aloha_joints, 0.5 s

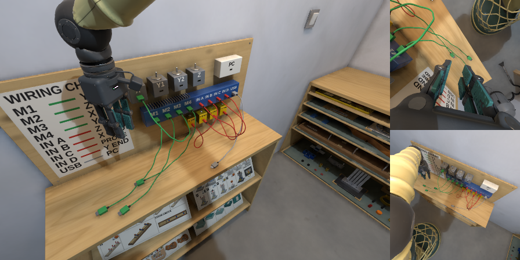R joints 146 4 38 99 -27 -59 10, 691 62 1095, 0 0 -100, -59 81 0, 28. Torso joints 584. Camera 278 96 1387, 64 -42 -64, -55 -84 1
[2.553, 0.067, 0.663, 1.719, -0.475, -1.022, 0.180, 0.25, 0.584]

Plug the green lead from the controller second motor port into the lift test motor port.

[2.472, 0.056, 0.720, 1.774, -0.580, -0.942, -0.032, 0.25, 0.584]
